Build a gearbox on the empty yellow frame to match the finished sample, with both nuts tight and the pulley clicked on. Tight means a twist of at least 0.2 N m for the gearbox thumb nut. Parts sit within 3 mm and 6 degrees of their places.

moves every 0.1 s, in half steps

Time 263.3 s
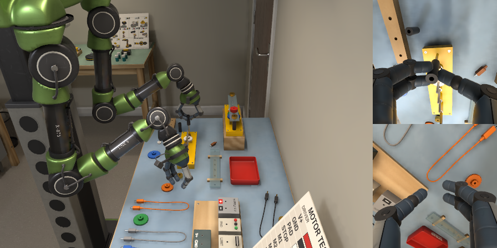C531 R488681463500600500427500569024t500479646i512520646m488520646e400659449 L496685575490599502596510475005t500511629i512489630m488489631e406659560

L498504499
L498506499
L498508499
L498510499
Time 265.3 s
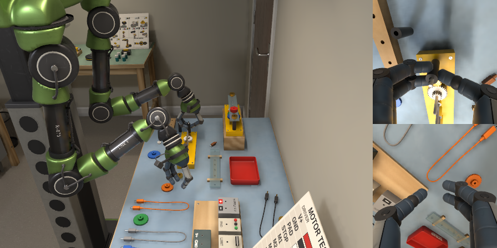C531 R488681463500600500427500569024t500479646i512520646m488520646e400659449 L496696575490599503596510475005t500511629i512489630m488489631e402658559

L497506501
hold
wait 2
Lt500499500i500502499m500503499
Lt500499500i500501500m500500501
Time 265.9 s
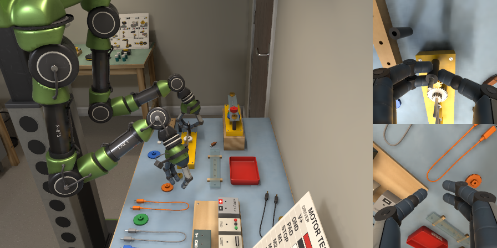C531 R488681463500600500427500569024t500479646i512520646m488520646e400659449 L496697575490599503596510475006t500511629i512489630m488489631e402658559

Lt500502500i500498500m500498500
Lt500503500i500497500m500497500
Lt500504499i500495499m500496499
Lt500507500i500494500m500493500
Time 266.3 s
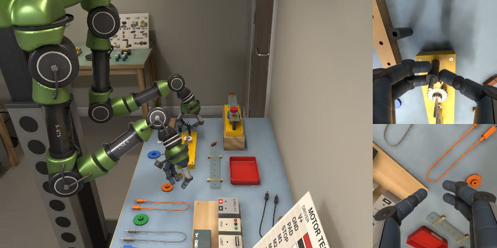C531 R488681463500600500427500569024t500479646i512520646m488520646e400659449 L496697575490599503596510475011t500514630i512486630m488486631e402658559

hold
Lm500496500
hold
Li500499500
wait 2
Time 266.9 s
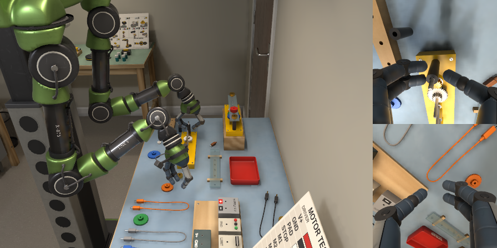C531 R488681463500600500427500569024t500479646i512520646m488520646e400659449 L496697575490599502596510475022t500520630i512481631m488481631e402658559

L498484499
L498466499499500497500
L497442501500500496500
L494428504500500496500
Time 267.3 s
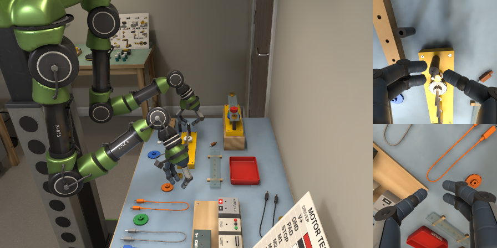C531 R488681463500600500427500569024t500479646i512520646m488520646e400659449 L496690575492600502597508475022t500520630i512481631m488481631e402658559

L481430522500502496500
L470444542500502496500
L458468560498504495500
L453492567
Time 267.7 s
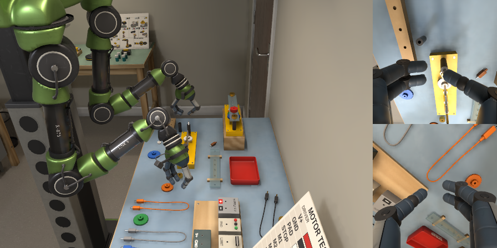C531 R488681463500600500427500569024t500479646i512520646m488520646e400659449 L491682582495600502596505474022t500520630i512481631m488481631e403658557

L455522561499504497500
L463544549500504496500
L476558529
L488560512500502496500
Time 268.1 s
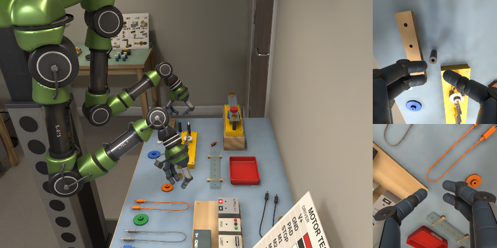C531 R488681463500600500427500569024t500479646i512520646m488520646e400659449 L485689590497600501596503472022t500520630i512481631m488481631e400657550

L497552503500500496500
L497538501500500496500
L498522499
hold
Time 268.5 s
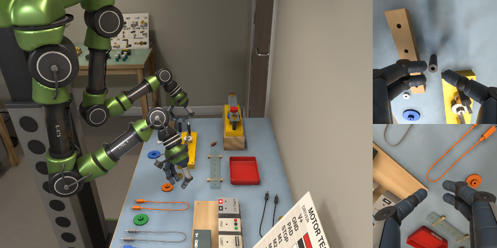C531 R488681463500600500427500569024t500479646i512520646m488520646e400659449 L485695590499600501596501472022t500520630i512481631m488481631e398656548

L498502499
hold
hold
L500506500
L500514500
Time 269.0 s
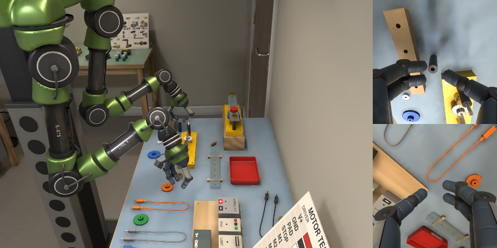C531 R488681463500600500427500569024t500479646i512520646m488520646e400659449 L485696590499600501596501472022t500520630i512481631m488481631e398656548

L499522497
L499526497
L498522499
L498514499
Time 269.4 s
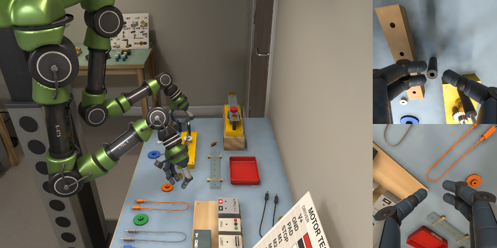C531 R488681463500600500427500569024t500479646i512520646m488520646e400659449 L485700590499600501596501471022t500520630i512481631m488481631e397655548

hold
hold
hold
Lt500495500i500504500m500504500
Li500505500m500505500
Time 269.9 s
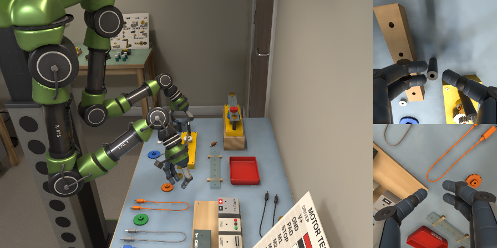C531 R488681463500600500427500569024t500479646i512520646m488520646e400659449 L485701590500600501596501472019t500518630i512483631m488482631e397655548

Lt500495500i500505500m500505500
Lt500495500i500505500m500505500
Lt500495500i500505500m500505500
Lt500495500i500505500m500505500
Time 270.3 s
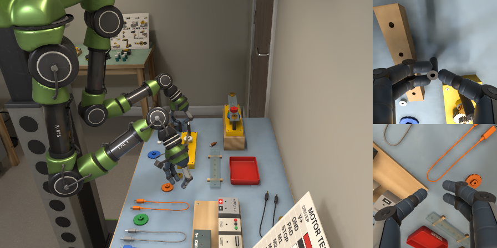C531 R488681463500600500427500569024t500479646i512520646m488520646e400659449 L485701590500600501596501472008t500513630i512488631m488487631e397655548

Lt500499500i500502500m500505500
Lt500498498i500501499m500501499
Lt500496497i500502498m500503498
Lt500494496i500503498m500503497
